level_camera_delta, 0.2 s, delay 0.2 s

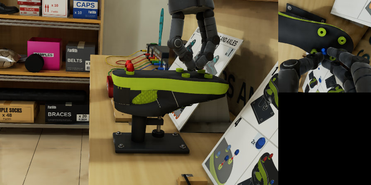R 142 139 834, 16 97 -15, 90 -8 42, 0, tips 0 -13 176, 15 15 178, -15 3 176. Base. Camera 359, 2 26 97, 100 -7 0

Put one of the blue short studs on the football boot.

R496500494508498509500t500507497i500490496m500500500 B500500500
